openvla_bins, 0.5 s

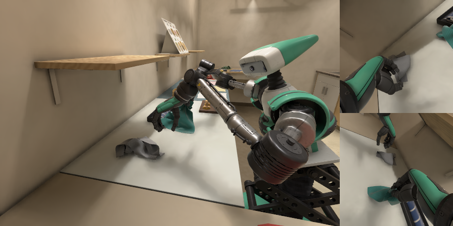R 94 -49 953, -11 96 27, -83 6 -56, 0, tips 15 37 125, 23 50 126, 3 51 126, -13 47 122, -27 49 110. L -11 56 729, 0 94 33, 97 8 -24, 32, tips 15 -23 124, 21 -70 125, 4 -70 125, -13 -70 121, -28 -73 109. Base. Camera 406, 0 -94 -33

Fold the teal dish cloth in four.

149 93 122 123 175 152 0 128 128 128 128 128 128 128 128 128 128 128 128 128 128 128 128 128 128 128 128 128 85 128 128 128 128 128 128 128 128 128 128 128 128 128 128 128 128 128 128
